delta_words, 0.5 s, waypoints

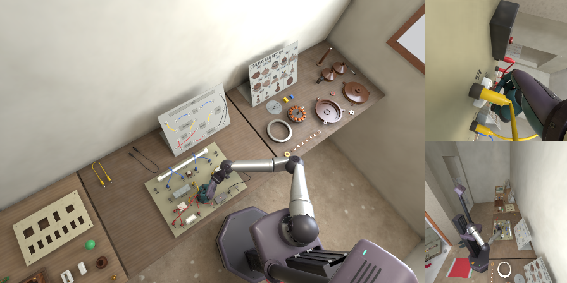R 28 1277 230, -88 45 -14, 15 -1 -99, 0, tips 16 37 105, 19 56 109, 7 45 63, -10 44 56, -22 42 51. Base. Camera 1323, 8 91 40, 100 -9 0

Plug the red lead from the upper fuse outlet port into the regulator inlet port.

R right 1 down 8 tipaway 0t504518489i504480486m500500500r500500500l500500500 B500500500
